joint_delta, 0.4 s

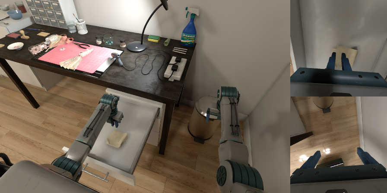R joints 42 -9 52 -16 -96 13, 713 -168 670, -1 -16 -99, -14 -98 16, 110. L joints 16 17 76 16 -92 -2, 559 390 572, 0 0 -100, 3 -100 0, 16. Torso joints 660. Head 21 46. Camera 130 30 1371, 65 25 -72, 36 -93 0

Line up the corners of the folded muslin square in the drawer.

L494508448524552480517
